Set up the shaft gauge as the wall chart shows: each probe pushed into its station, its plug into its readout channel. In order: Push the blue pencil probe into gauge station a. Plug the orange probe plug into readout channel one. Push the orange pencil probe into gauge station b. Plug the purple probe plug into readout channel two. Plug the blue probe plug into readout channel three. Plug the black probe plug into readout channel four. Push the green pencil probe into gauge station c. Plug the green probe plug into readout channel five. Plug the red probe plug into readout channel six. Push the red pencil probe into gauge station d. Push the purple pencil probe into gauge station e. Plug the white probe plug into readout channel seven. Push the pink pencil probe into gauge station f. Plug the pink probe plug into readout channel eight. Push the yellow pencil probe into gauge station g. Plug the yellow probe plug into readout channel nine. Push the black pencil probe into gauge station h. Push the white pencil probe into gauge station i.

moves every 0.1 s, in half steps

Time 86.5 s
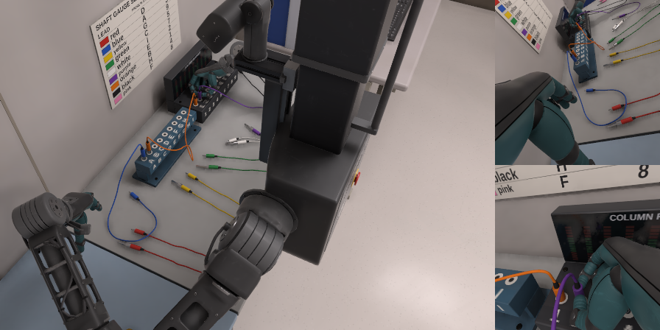C549 R463769562472574439410501543001t514534606i518557608m507545563r490543555e576740536 L412731397500600500491500400096t515512623i521394624m504394625r487393622e454724310

R500510500t505508496i502490494
R501514498t503507497i502493496
R501516498t502508496i502492495
R501518496t501510495i502490495
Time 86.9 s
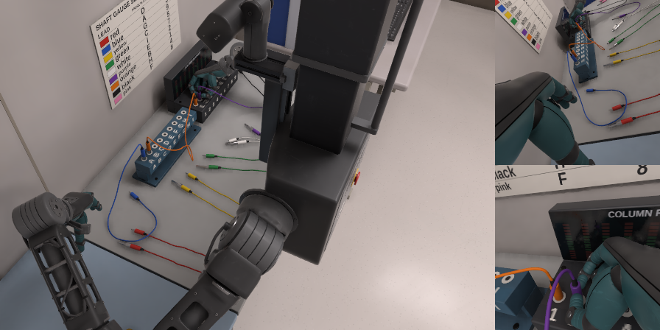C549 R463771563472574439410501543002t518534606i519557608m507545563r490543555e576741536 L412731397500600500491500400096t515512623i521394624m504394625r487393622e454724310

R501518496t501512494i501489494
R501520496t501513493i502487493
R502520494t501515492i503486492
Rt501516491i503486491
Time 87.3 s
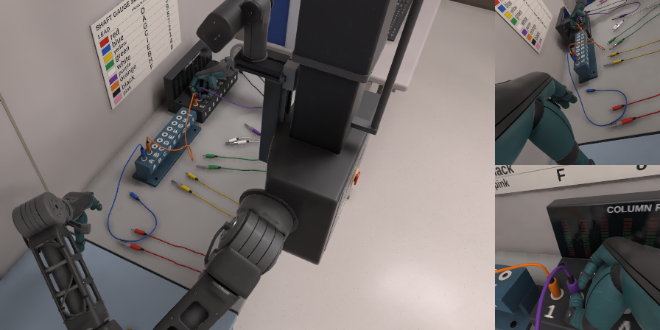C549 R463772563472574440410500543002t519534606i519557607m507545563r490543555e576742535 L412731397500600500491500400096t515512623i521394624m504394625r487393622e454724310

hold
hold
hold
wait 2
R502512494
